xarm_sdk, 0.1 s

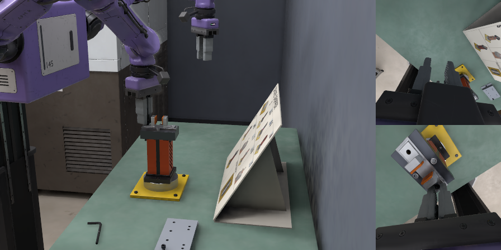R 373 8 204, 0 0 -100, -35 -94 0, 9. L 459 338 331, 0 0 -100, 72 -69 0, 28. Base. Camera 838 -1147 593, -27 91 -31, 96 28 0
right.set_servo_cartesian([372.9, 8.1, 204.5, 180.0, 0.0, -20.7])
right.set_gripper_position(79)
left.set_servo_cartesian([458.6, 338.1, 331.2, 179.9, 0.2, 46.3])
left.set_gripper_position(254)
base.move(0.0, 0.0, 0.0)

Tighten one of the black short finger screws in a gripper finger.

right.set_servo_cartesian([374.7, 10.8, 205.4, 180.0, 0.0, -36.6])
right.set_gripper_position(2)
left.set_servo_cartesian([458.7, 337.8, 331.1, 179.9, 0.2, 46.3])
base.move(0.1, 0.0, 0.0)
